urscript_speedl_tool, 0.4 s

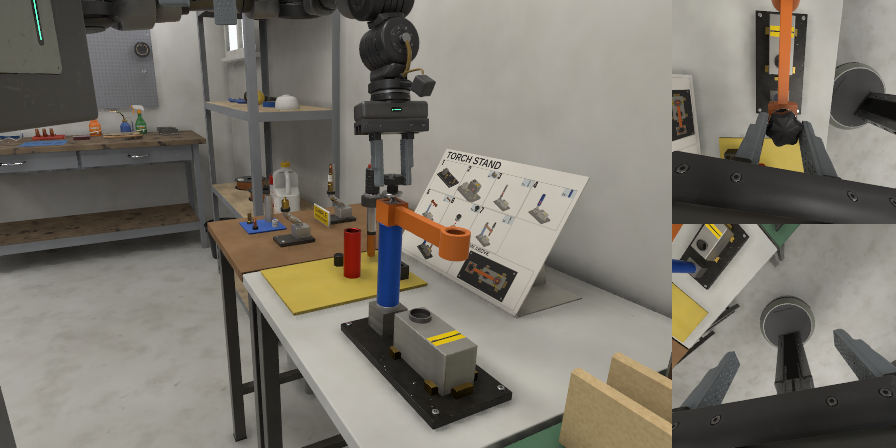R -114 -65 428, 0 100 0, -9 0 -100, 110. L 92 152 725, 4 98 -20, -97 -1 -25, 36. Camera 432, 0 30 95, 100 0 0

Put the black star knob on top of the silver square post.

speedl(in_tool([0.000, 0.000, 0.000, 0.00, 0.00, 0.00]), a=5) # right
rq_move(0) # right
speedl(in_tool([-0.005, 0.000, 0.021, 0.00, 0.00, 0.00]), a=5) # left
rq_move(255) # left
